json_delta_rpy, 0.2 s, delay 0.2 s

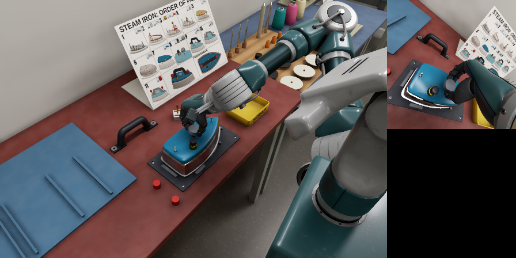R 428 -168 107, 1 0 -100, 97 -25 1, 25, tips 15 27 124, 23 66 125, 6 67 125, -10 42 56, -21 42 51. Base. Camera 113 308 707, 38 -57 -72, -83 -56 0

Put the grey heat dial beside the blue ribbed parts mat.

{"arm": {"position": {"x": 5.7, "y": 6.0, "z": 13.1}, "rotation": {"roll": -0.1, "pitch": 0.2, "yaw": 0.0}, "grip": 0.10}}
